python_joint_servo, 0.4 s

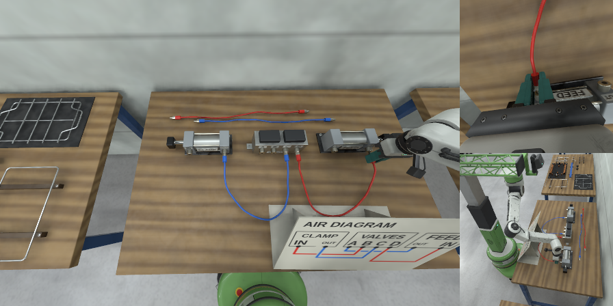R joints 83 82 -124 102 72 -60 26, 696 -325 910, 0 0 -100, -1 100 0, 14. Torso joints 585. Base. Head 0 69. Camera 498 195 1480, 36 0 -93, 0 -100 0
arm.servo_j([1.456, 1.425, -2.163, 1.789, 1.257, -1.039, 0.452])
arm.gripper.move(0.014)
torso.move(0.585)
base.move(0.000, 0.000, 0.000)
head.move(0.000, 1.201)

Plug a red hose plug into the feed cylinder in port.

arm.servo_j([1.446, 1.424, -2.154, 1.774, 1.278, -1.042, 0.431])
arm.gripper.move(0.000)
